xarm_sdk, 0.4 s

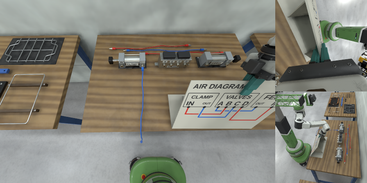R 633 -198 1092, -50 0 -86, -86 0 50, 7. Base. Head 0 69. Camera 498 195 1432, 36 0 -93, 0 -100 0
arm.set_servo_cartesian([633.3, -197.7, 1091.6, 149.9, 0.0, -90.1])
arm.set_gripper_position(64)
base.move(0.0, 0.0, 0.0)
head.move(0.0, 68.8)

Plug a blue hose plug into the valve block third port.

arm.set_servo_cartesian([632.7, -198.9, 1090.5, 149.6, 0.0, -90.1])
arm.set_gripper_position(0)
base.move(0.2, -0.1, 0.0)
